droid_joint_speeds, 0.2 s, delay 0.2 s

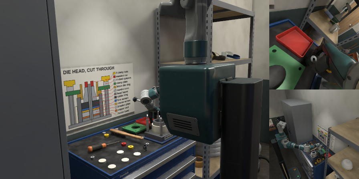R joints 90 52 -117 76 61 -79 119, 587 -434 39, 0 0 -100, 10 -99 0, 22, tips 16 30 124, 24 66 125, 6 66 124, -10 40 63, -21 39 57. Torso joints 844. Base. Camera -296 634 496, 69 -70 -16, -72 -70 -4

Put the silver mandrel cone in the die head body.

[0.58, 0.14, -0.04, 0.26, 0.19, -0.40, -0.23, 0.93, 0.000, 0.000, 0.000, 0.000, 0.000, 0.000, 0.000, 0.000, 0.000, 0.000, 0.000, -0.008, -0.004, 0.003, -0.006, -0.009, 0.000, 0.000, 0.00]
